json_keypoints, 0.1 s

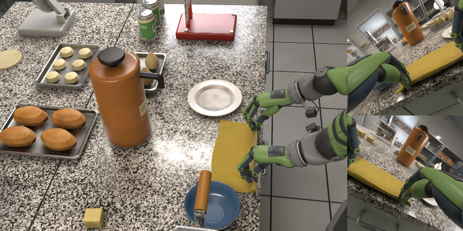R 632 7 25, 33 0 -94, 94 -1 33, 0, tips 14 32 146, 23 45 144, 6 46 143. L 635 196 24, 33 -1 -94, -94 1 -33, 0, tips 15 -30 146, 23 -46 143, 6 -45 144. Camera 650 882 941, 18 -69 -70, -98 -17 -8
{"right": {"points": [592.5, 7.5, 138.2, 622.8, 7.3, 21.7, 641.6, 7.1, 28.3], "thumb": [14.4, 31.9, 146.0], "index": [23.3, 45.3, 143.7], "middle": [6.4, 46.0, 143.2]}, "left": {"points": [594.8, 197.4, 137.7, 625.2, 196.6, 21.2, 644.1, 196.4, 27.8], "thumb": [14.9, -30.5, 146.3], "index": [23.0, -46.1, 143.1], "middle": [6.2, -44.8, 144.2]}}

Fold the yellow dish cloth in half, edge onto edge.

{"right": {"points": [592.6, 7.3, 138.3, 611.5, 7.2, 17.7, 653.2, 6.8, 32.4], "thumb": [14.9, 19.7, 146.6], "index": [23.2, 62.0, 143.6], "middle": [6.4, 61.3, 143.2]}, "left": {"points": [594.9, 197.4, 137.8, 614.1, 196.8, 17.3, 655.4, 196.3, 31.9], "thumb": [14.9, -19.7, 146.3], "index": [23.0, -62.2, 143.6], "middle": [6.1, -62.1, 144.1]}}
